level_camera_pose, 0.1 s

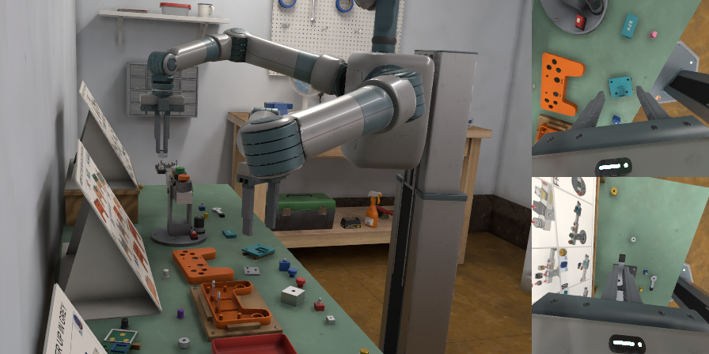R -303 320 1701, 0 100 1, 96 -1 27, 11. L 9 430 1321, 0 100 0, 66 0 75, 74. Base. Camera 503, 1 22 97, 100 -6 0
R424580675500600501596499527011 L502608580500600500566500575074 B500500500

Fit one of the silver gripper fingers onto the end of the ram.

R424582674500600501596500528000
